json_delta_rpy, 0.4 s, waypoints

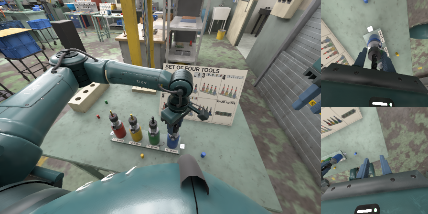R 393 -323 1103, 0 -1 -100, -12 -99 1, 31. L 373 14 932, 0 0 -100, -82 58 0, 42. Base. Head 12 46. Camera 108 17 1317, 68 14 -72, 21 -98 0

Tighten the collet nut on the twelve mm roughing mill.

{"right": {"position": {"x": 0.0, "y": -0.1, "z": 0.0}}, "left": {"position": {"x": -0.1, "y": 0.1, "z": 0.6}, "rotation": {"roll": 0.0, "pitch": 0.0, "yaw": -0.1}, "grip": 0.23}, "base": {"forward": -0.1, "left": 0.2, "turn_left": 0.0}, "head": {"pan": -0.1, "tilt": -0.1}}
